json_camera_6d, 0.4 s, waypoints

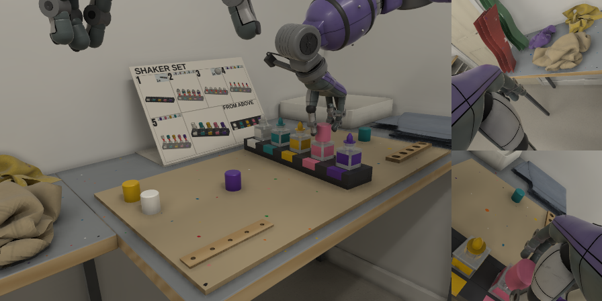R 228 -54 809, 5 95 30, 81 -22 55, 46, tips 15 16 124, 23 77 126, 6 77 125, -10 40 66. L -44 -87 242, 5 95 29, 98 1 -20, 96, tips 15 12 123, 21 -106 124, 4 -106 125, -13 -107 122. Base. Camera 318, -5 -95 -30
{"right": {"position": [0.228, -0.054, 0.809], "rotation": [-0.585, -0.211, 0.783, 0.809, -0.215, 0.547], "gripper": 0.046, "thumb": [0.015, 0.016, 0.124], "index": [0.023, 0.077, 0.126], "middle": [0.006, 0.077, 0.125], "ring": [-0.010, 0.040, 0.066]}, "left": {"position": [-0.044, -0.087, 0.242], "rotation": [0.196, -0.299, 0.934, 0.979, 0.013, -0.201], "gripper": 0.096, "thumb": [0.015, 0.012, 0.123], "index": [0.021, -0.106, 0.124], "middle": [0.004, -0.106, 0.125], "ring": [-0.013, -0.107, 0.122]}, "base": [0.000, 0.000, 0.000]}

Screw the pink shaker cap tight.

{"right": {"position": [0.229, -0.055, 0.809], "rotation": [-0.997, 0.032, 0.076, 0.063, -0.302, 0.951], "gripper": 0.046, "thumb": [0.016, 0.016, 0.124], "index": [0.024, 0.077, 0.126], "middle": [0.006, 0.077, 0.126], "ring": [-0.010, 0.040, 0.066]}, "left": {"position": [-0.044, -0.087, 0.242], "rotation": [0.205, -0.301, 0.931, 0.978, 0.015, -0.210], "gripper": 0.096, "thumb": [0.015, 0.012, 0.123], "index": [0.021, -0.106, 0.124], "middle": [0.004, -0.106, 0.125], "ring": [-0.013, -0.107, 0.122]}, "base": [0.000, 0.000, 0.000]}
